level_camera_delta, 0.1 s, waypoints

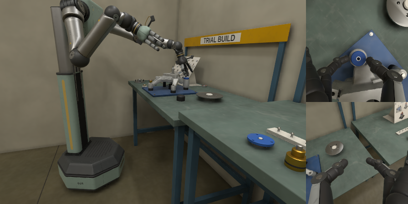R 51 -29 942, 84 53 -9, -11 1 -99, 40, tips 0 -30 144, 23 103 129, 0 28 146, -23 99 133. L 273 171 1402, 34 93 -17, -44 -1 -90, 37, tips 0 30 145, 23 -100 131, 0 -25 147, -23 -100 131. Base. Camera 1088, 0 28 96, 100 -1 0

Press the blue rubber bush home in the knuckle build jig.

R501501500500499500501t500499500i500500500m500500500r500504496 L500499500499500500496t500499500i500497498m500505500r500498498 B500500500
